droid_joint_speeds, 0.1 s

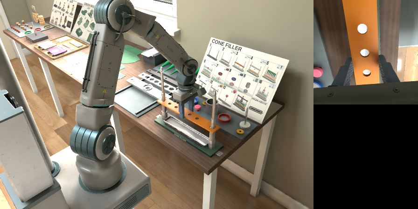R joints -22 25 -25 118 16 40 76, 491 10 120, 0 0 -100, -100 -1 0, 45. Torso joints 430. Base. Camera -185 -634 832, 51 64 -58, 74 -66 -7

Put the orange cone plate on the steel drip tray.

[0.05, 0.10, 0.05, 0.02, 0.07, -0.11, -0.05, 0.68, 0.000, 0.000, 0.000, 0.00]
